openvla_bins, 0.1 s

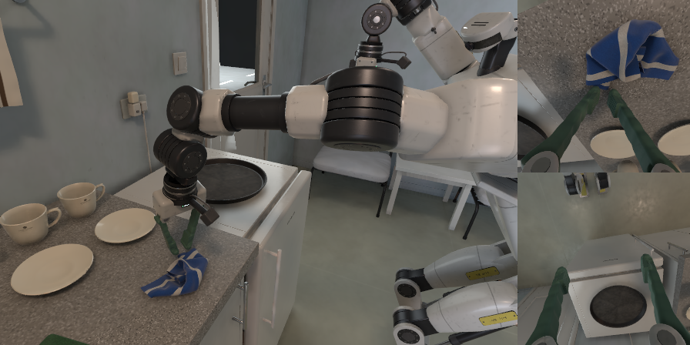R 287 -166 874, -4 89 45, -41 39 -82, 124. L -182 166 692, -15 81 57, -77 26 -58, 15. Camera 1412, 4 -89 -45

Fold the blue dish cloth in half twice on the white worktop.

128 128 128 128 128 128 255 128 132 130 128 129 128 30
